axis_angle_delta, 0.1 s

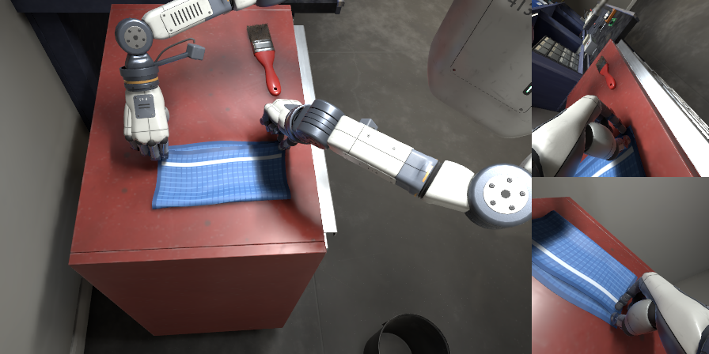R 453 -412 21, -1 1 -100, 65 76 0, 0, tips 15 37 125, 16 57 125, 6 44 74, -10 40 66, -21 39 60. L 277 -255 23, 16 -14 -98, 65 76 0, 0, tips 16 -37 124, 16 -57 125, 6 -44 74, -10 -41 66, -22 -39 59. Camera 684 1 721, -40 -28 -87, -66 75 6

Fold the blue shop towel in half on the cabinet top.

right position: 0.0 0.0 0.0; rotation: -0.42 0.86 -0.28 0.1; thumb: 0.0 0.0 0.0; index: 0.0 0.0 0.0; middle: 0.0 0.0 0.0; ring: 0.0 0.0 0.0; little: 0.0 0.0 -0.1
left position: 0.0 0.0 -0.1; gripper: 0.0; thumb: 0.0 0.0 0.0; index: 0.0 0.0 0.0; middle: 0.0 0.0 0.0; ring: 0.0 0.0 0.0; little: 0.0 0.0 0.0
